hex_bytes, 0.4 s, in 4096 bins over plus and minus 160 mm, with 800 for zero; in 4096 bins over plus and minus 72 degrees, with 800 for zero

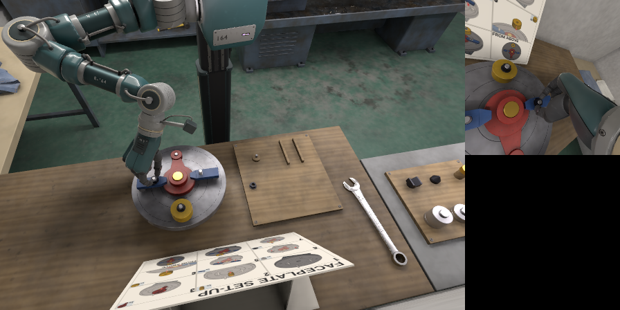R -201 625 366, 0 100 0, -47 0 -88, 8, tips 15 31 124, 16 62 125, 7 45 63, -10 42 56, -22 42 51. Base. Camera 734, 2 82 58, 100 -2 0

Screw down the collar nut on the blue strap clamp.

80B7FF7FC8047FA35FDF28057E38017FE826803800800800800800800800800800800800800
